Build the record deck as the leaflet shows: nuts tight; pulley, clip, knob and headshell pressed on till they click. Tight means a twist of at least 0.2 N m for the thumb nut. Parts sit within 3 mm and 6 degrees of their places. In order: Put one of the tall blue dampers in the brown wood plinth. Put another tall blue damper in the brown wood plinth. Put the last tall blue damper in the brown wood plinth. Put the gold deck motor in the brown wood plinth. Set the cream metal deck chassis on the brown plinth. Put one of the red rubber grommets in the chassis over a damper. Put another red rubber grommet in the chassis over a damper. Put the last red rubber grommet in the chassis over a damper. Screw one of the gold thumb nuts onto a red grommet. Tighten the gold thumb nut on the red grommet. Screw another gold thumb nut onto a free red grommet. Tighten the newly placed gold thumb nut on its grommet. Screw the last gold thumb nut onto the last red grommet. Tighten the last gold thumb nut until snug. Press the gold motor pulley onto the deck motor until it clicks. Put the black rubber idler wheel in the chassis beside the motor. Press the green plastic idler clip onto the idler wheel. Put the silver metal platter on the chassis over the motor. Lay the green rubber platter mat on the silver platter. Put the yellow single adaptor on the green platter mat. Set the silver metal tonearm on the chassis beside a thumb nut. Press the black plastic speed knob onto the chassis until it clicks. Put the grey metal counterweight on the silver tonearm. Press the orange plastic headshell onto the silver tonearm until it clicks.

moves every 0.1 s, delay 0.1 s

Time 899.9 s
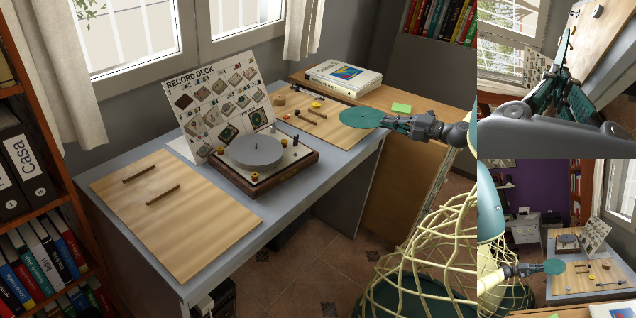C538 R630657509418511556509599494002e776599523

hold
R491498496501499500500e497506498
R481496492501497500500e490511499
R468494488500496500500e481516503
R458492485500494501500e473520505
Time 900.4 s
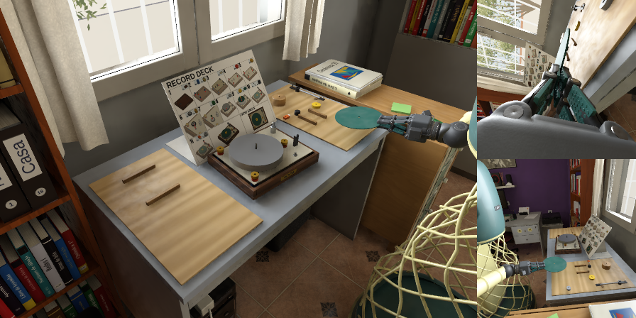C538 R624656507416511553509599495002e774602523

R454490483500493500500e469521506
R455490481500493500500e467520506
R455491481500493500500e465519506
R455492481500493500500e463518506
R454492481500493500500e461517506
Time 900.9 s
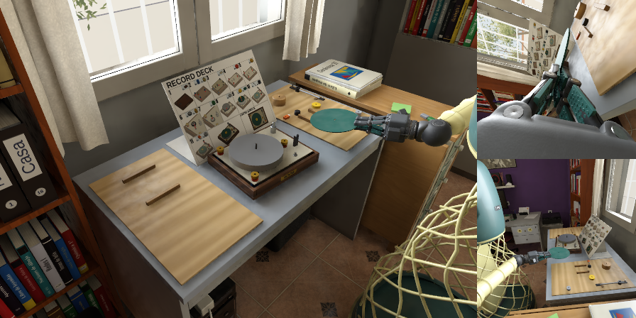C538 R596650496410510541509599496002e752616526

R453493480500493500500e459515505
R452494481500493500500e457514505
R452496482500492500500e456512505
R453497482500492500500e456510504
R453496483500493500500e455507504
